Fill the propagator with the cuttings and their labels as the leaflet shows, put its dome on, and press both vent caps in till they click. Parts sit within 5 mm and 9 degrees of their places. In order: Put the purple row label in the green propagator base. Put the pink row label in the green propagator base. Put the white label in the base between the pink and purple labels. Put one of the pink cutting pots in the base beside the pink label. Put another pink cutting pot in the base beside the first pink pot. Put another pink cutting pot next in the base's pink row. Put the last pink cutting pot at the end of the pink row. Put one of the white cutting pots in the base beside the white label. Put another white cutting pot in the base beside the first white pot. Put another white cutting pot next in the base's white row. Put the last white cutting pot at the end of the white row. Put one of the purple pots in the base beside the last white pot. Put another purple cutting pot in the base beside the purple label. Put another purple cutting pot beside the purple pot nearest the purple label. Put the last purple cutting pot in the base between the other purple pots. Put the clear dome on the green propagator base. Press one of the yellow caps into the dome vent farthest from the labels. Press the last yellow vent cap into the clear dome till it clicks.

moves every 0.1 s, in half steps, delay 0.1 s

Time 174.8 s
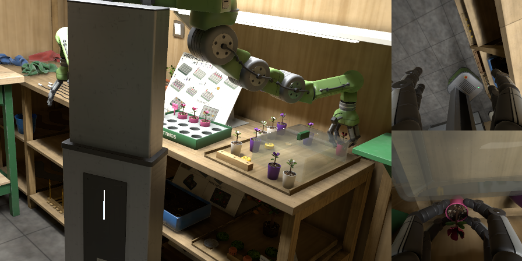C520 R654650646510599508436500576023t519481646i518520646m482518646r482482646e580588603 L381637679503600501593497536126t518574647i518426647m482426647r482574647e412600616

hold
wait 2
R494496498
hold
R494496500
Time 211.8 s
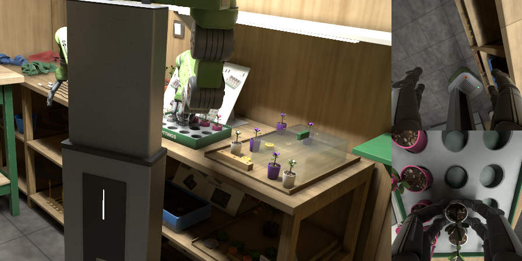C520 R497652689500600500434500425022t518480646i518518646m482518646r482481646e507608614 L380638680504600501593496536126t518574647i518426647m482426647r482574647e412600616

R502498496t500507498i501490497m501491497r501510497
Rt500508498i501489497m501491497r501511497
Ri501489497m501491497r501511497
Ri501488496m501491497r501511496
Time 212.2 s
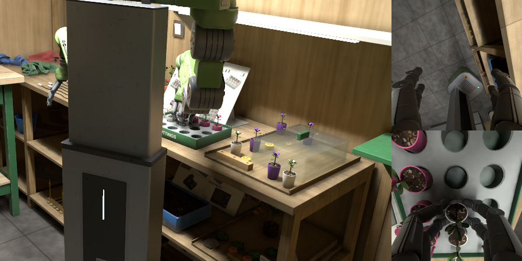C520 R497652689500600500434500425022t519481646i518519646m482518646r482482646e507608614 L380638680504600501593496536126t518574647i518426647m482426647r482574647e412600616

Ri501488496m501490497r501511496
hold
Rt499506498i501490497m501492497r501509497
Rt500502499i500496499m500497499r500503499
Rt500499500i500501500m500501500r500499500
Rt500499500i500501500m500501500r500499500
Rt500498500i500502500m500502500r500498500
Rt500498500i500502500m500502500r500498500
Rt500496500i500504500m500504500r500496500
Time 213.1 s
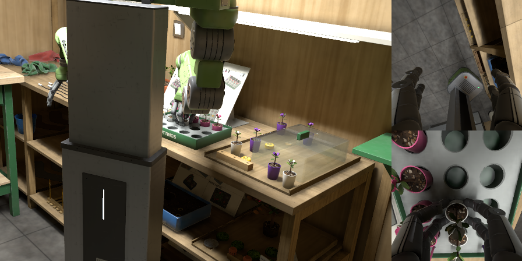C520 R497652689500600500434500425026t519479646i518521647m482520646r482480646e507608614 L380638680504600501593496536126t518574647i518426647m482426647r482574647e412600616

Rt500497500i500504500
Rt500499500i500504500r500498500
hold
Ri500502500
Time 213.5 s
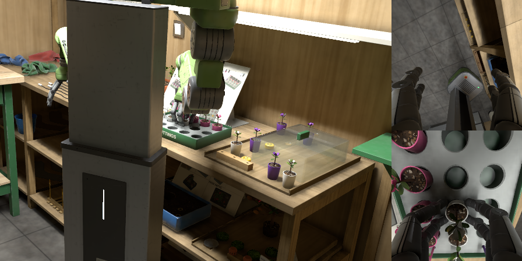C520 R497652689500600500434500425033t519475646i518525646m482524646r482476646e507608614 L380638680504600501593496536126t518574647i518426647m482426647r482574647e412600616

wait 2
R500496498i500499500 L502496498
R500486498e500486504 L502486498e500488502
R500472498t500499500i500500501m500501500r500499500e500472504 L500472498e500474502
R502458498i500501500r500498500e500458504 L500456496e500460502
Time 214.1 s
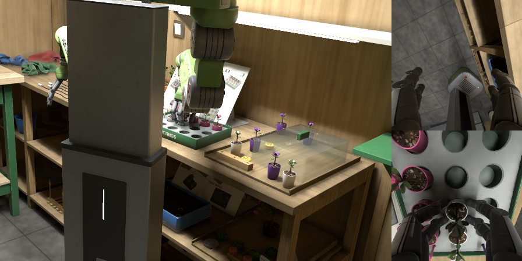C520 R497650689500600500434500425034t519476646i518525646m482524646r482476646e507607614 L381636680504600501593496536126t518574647i518426647m482426647r482574647e412600616

R502448496t500498500m500502500e500452504 L500446496e500450502
R502442496t500499501m500501501e500448504 L502440496e500444502
R500444498e500448504 L502444498e500446502
R500452498e500450504 L502452498e500454502
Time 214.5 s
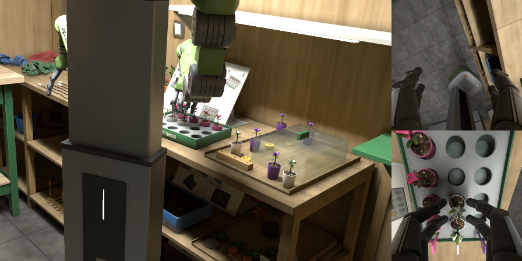C520 R497640689500600500434500425036t519474646i518526646m482526646r482474646e507598614 L380625680504600501593496536126t518574647i518426647m482426647r482574647e412590616

R500454498e500452504 L500454498e500456502
R502454496r500499501e500454502 L500452498e500454502
R502452498e500454502 L502452496e500454500
R502452498e500454504 L502454496e500454500
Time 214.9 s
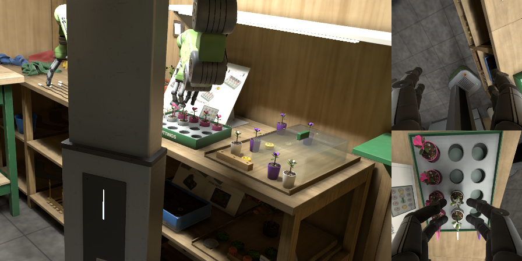C520 R497630689500600500434500425036t519474647i518526646m482526647r482473647e507588614 L380615680504600501593496536126t518574647i518426647m482426647r482574647e412580616

R502454498e500454504 L502456496e500456502
R502458496e500456502 L502458498e500460502
R500470496e500462500 L500466498e500468502
R500482496e500478502 L500482498e500480500
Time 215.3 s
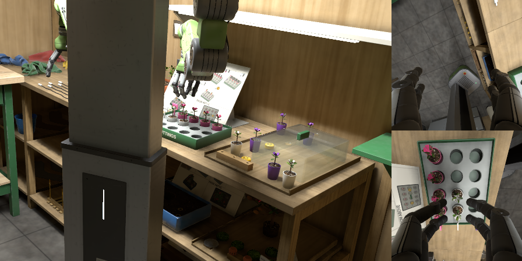C520 R497621689500600500434500425036t519474647i518526646m482526647r482473647e507579614 L381607680504600501593496536126t518574647i518426647m482426647r482574647e412571616

Le500492500
R502498498
hold
hold
R508500488
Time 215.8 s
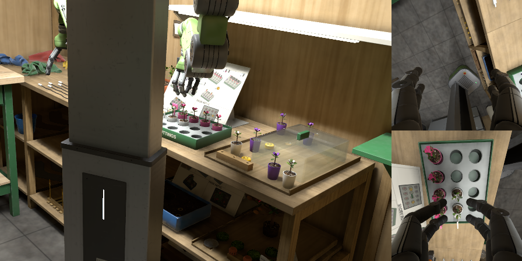C520 R497620689500600500434500425036t519474647i518526646m482526647r482473647e507576614 L380606680504600501593496536126t518574647i518426647m482426647r482574647e412568616

R518504476t500499500i500501501m500501500
R530506462
R538508452t500498500i500501500m500502500r500499500
R551512441
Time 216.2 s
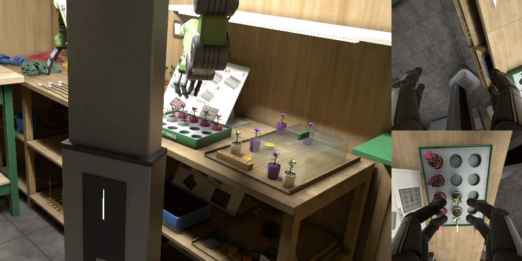C520 R500621686500600501434501425038t519473647i518527647m482526647r482473647e509578610 L380606680504600501593496536126t518574647i518426647m482426647r482574647e412568616

R559514431498502500500i500501500
R561514425i500501500
R559512425t500499500i500502500m500501500r500499500
R559514425i500501500
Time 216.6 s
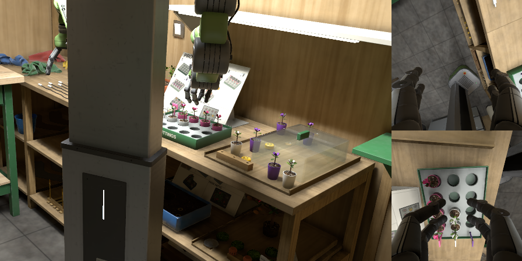C520 R511624673500600501433500426040t519472647i518528647m482528647r482472647e513583597 L380606680504600501593496536126t518574647i518426647m482426647r482574647e412568616

R561514425498502500500
R563516425
R563516427
R563516425
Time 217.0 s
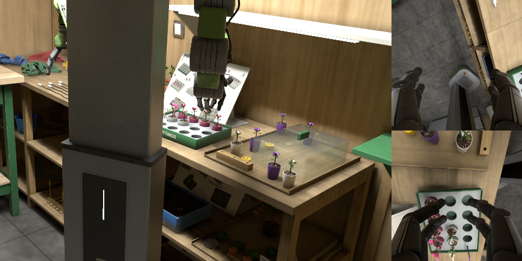C520 R523627658499600501432500426042t519471647i518529647m482529647r482472647e515586583 L380606680504600501593496536126t518574647i518426647m482426647r482574647e412568616

R561516425
R563516425
R563516427500502500500
R555516435
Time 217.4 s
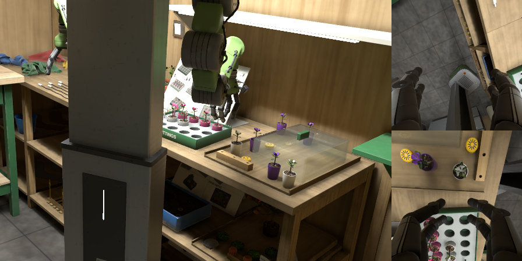C520 R536630643499600500432500426042t519471647i518529647m482529647r482472647e515587571 L380606680504600501593496536126t518574647i518426647m482426647r482574647e412568616

R545514444
R532512458498500498500
R522510472
R512506484
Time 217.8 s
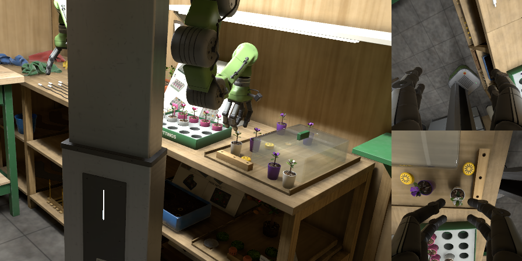C520 R546633631499600501432500427042t519471647i518529647m482529647r482472647e512588564 L381606680504600501593496536126t518574647i518426647m482426647r482574647e412568616

hold
hold
hold
hold
hold
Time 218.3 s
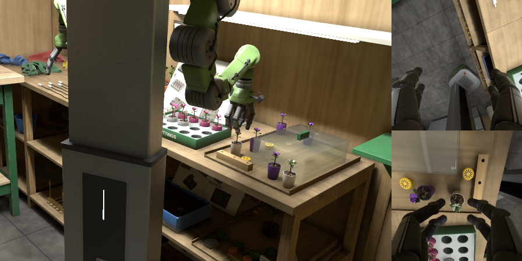C520 R547634629499600500432500427042t519471647i518529647m482529647r482472647e511588563 L380606680504600501593496536126t518574647i518426647m482426647r482574647e412568616

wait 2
R498504500
R496512500
R496518498
R496522498
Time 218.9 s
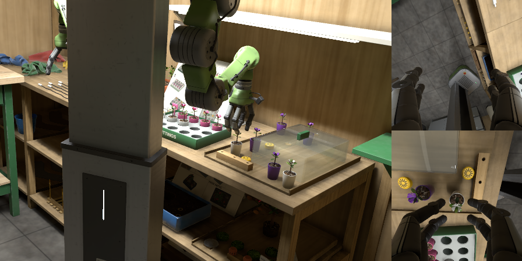C520 R547636630499600500432499427042t519471647i518529647m482529647r482472647e511588563 L380606680504600501593496536126t518574647i518426647m482426647r482574647e412568616

R498530498
R498536498
R500538498
R500536498
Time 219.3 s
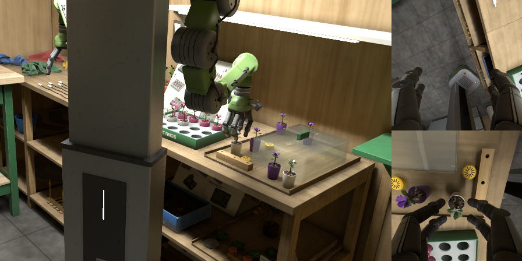C520 R546642630499600500432499427042t519471647i518529647m482529647r482472647e511590562 L380606680504600501593496536126t518574647i518426647m482426647r482574647e412568616

R500532498502500498500
R500526498
R498520498
R500514496
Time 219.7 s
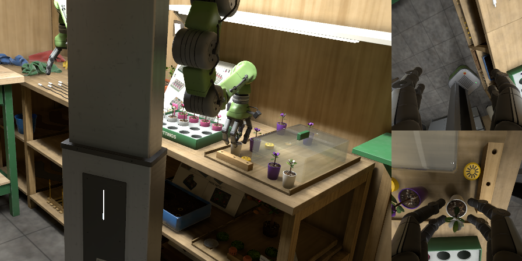C520 R546648630500600500432500427042t519471647i518529647m482529647r482472647e511593562 L381606680504600501593496536126t518574647i518426647m482426647r482574647e412568616

R500508496
hold
hold
Rt500504500i500497500m500496500r500504500
Rt500509500i500491500m500491500r500509500
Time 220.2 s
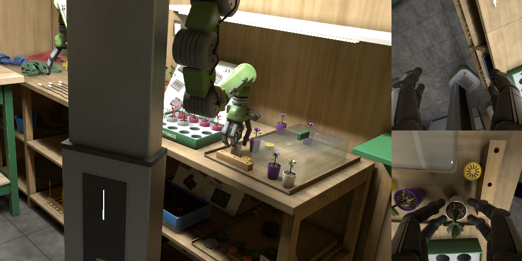C520 R546650630500600500432500427041t519471647i518529647m482529647r482472647e510593561 L380606680504600501593496536126t518574647i518426647m482426647r482574647e412568616

Rt500513500i500488500m500487500r500513500
Rt500512500i500487500m500488500r500512500
Rt500504498i500495498m500495498r500505498
Rt500505497i500491496m500490496r500509496
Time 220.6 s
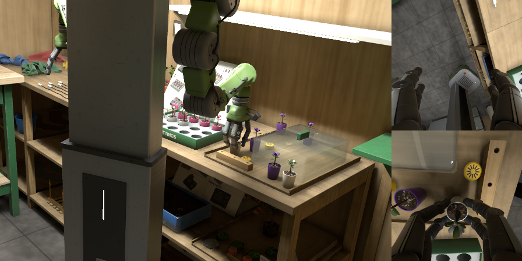C520 R546650630500600501432500427023t519482648i518520648m482520648r482481648e510593561 L380606680504600501593496536126t518574647i518426647m482426647r482574647e412568616

Rt499507496i500488494m500487494r500511494
Ri500489496
Rm500489496r500511496
Rt500508497r500512496
Rm500489496
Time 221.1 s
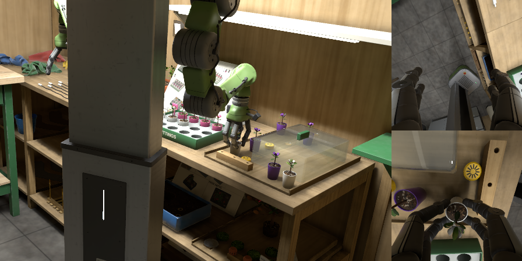C520 R546650630500600500432500427021t519481646i518519646m482518646r482481646e510593561 L381606680504600501593496536126t518574647i518426647m482426647r482574647e412568616

R500496498t500509497i500489496m500488496
R500486498r500513496
R500474500i500488496
R500458498
R498446500m500487495r500514495
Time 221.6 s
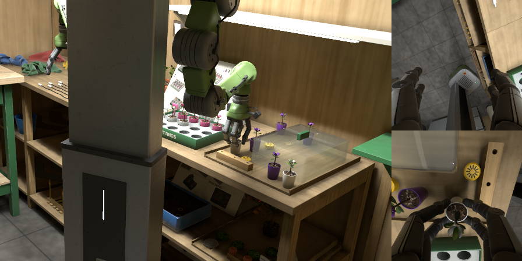C520 R546647630500600501432501427021t519482646i518519646m482518646r482482646e510592561 L381606680504600501593496536126t518574647i518426647m482426647r482574647e412568616

R482448522t499510496i500486495m500486495
R464460546500498500500m500485494r500515494
R451478564
R447492571498498502500
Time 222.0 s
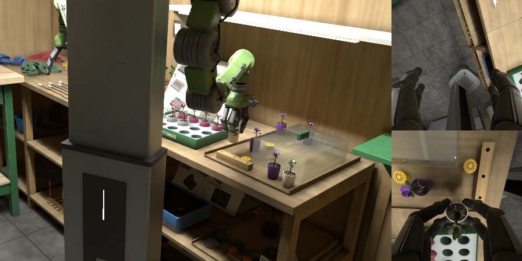C520 R542638634501600501432501427021t519482646i518519646m482518646r482482646e512590564 L380606679504600501593496536126t518574647i518426647m482426647r482574647e412568616

R447498573
R447498573500498502500
R445500571
R443500571502498502500 L500498496
